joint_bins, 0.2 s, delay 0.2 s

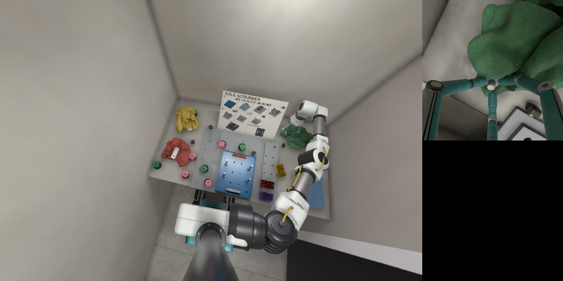R joints 67 36 -60 27 -112 80 -11, 680 -447 819, -1 0 -100, -100 1 1, 22, tips 0 -17 199, 15 9 199, -15 8 199. Torso joints 416. Base. Camera 46 0 1918, 40 7 -92, 16 -99 -1

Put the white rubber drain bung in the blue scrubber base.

128 127 128 126 128 127 127 32 128 128 128 128 128 128 128 128 128 128 128 128 128
